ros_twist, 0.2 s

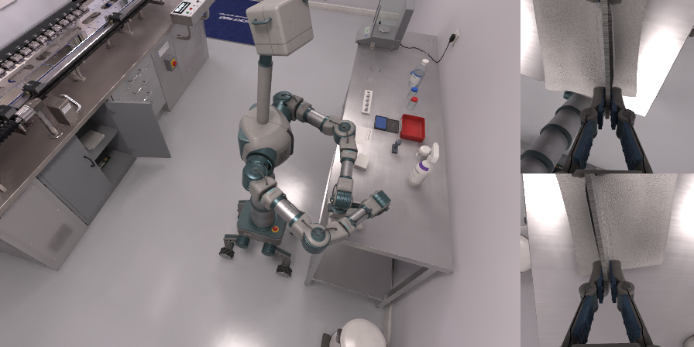R 509 -140 973, -13 17 -98, -19 96 19, 6. L 404 -172 975, 4 21 -98, 22 -95 -20, 6. Base. Camera 263 -900 2213, -17 56 -81, 95 30 0

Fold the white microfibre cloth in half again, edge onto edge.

right_twist: {linear: {x: 0.001, y: -0.040, z: -0.086}, angular: {x: 0.06, y: 0.02, z: 0.00}}
right_gripper: {position: 0.005}
left_twist: {linear: {x: 0.006, y: -0.044, z: -0.088}, angular: {x: 0.06, y: 0.03, z: 0.00}}
left_gripper: {position: 0.004}
cmd_vel: {linear: {x: 0.000, y: 0.000}, angular: {z: 0.00}}
